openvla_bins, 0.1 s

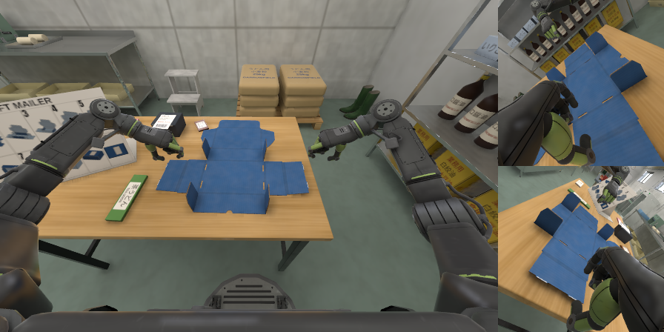R 254 -23 596, -17 65 74, -98 -13 -11, 30, tips 16 16 107, 16 78 107, 7 44 74, -10 40 66, -22 40 59. L -277 -23 598, 17 65 74, -98 11 14, 30, tips 16 -16 107, 16 -78 108, 7 -44 74, -10 -40 66, -22 -39 59. Base. Head 0 49. Camera 538, 0 -66 -75

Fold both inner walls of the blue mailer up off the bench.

119 138 141 128 135 124 79 128 128 128 128 128 128 128 128 128 128 128 128 128 128 128 114 136 143 128 128 130 80 128 128 128 128 128 128 128 128 128 128 128 128 128 128 128 128 128 128 128 128
